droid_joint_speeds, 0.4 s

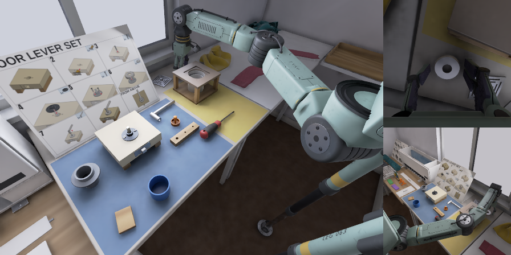R joints 39 95 -89 51 93 -94 -8, 886 -154 22, 0 0 -100, -34 94 0, 74. Torso joints 567. Base. Camera 302 421 504, 44 -50 -75, -72 -69 4

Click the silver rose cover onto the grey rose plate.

[0.00, 0.00, 0.00, 0.00, 0.00, 0.00, 0.00, 0.72, 0.000, 0.000, 0.000, 0.000]
